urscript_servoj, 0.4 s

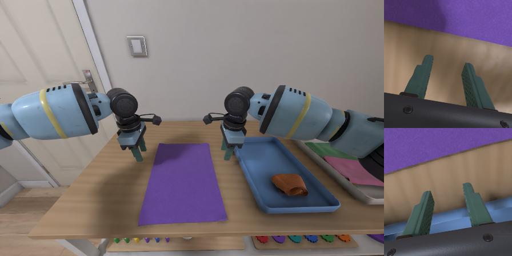R joints 132 26 -90 81 94 -90 -36, 611 -128 850, 6 4 -100, 100 2 6, 40. L joints 139 34 -101 85 100 -84 -39, 607 192 848, 6 -4 -100, -100 -2 -6, 40. Torso joints 265. Base. Head 0 32. Camera 246 0 1187, 85 0 -53, 0 -100 0
servoj([2.3039, 0.4531, -1.5694, 1.4100, 1.6367, -1.5667, -0.6291]) # right
rq_move(162) # right
servoj([2.4255, 0.5987, -1.7608, 1.4886, 1.7436, -1.4616, -0.6866]) # left
rq_move(163) # left
set_torso([0.265])
set_base([0.000, 0.000, 0.0000])
set_head([0.0001, 0.5590])

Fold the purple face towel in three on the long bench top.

servoj([2.2865, 0.3377, -1.5596, 1.1471, 1.6350, -1.5919, -0.7756]) # right
servoj([2.3853, 0.4871, -1.7387, 1.2443, 1.7596, -1.5012, -0.8161]) # left
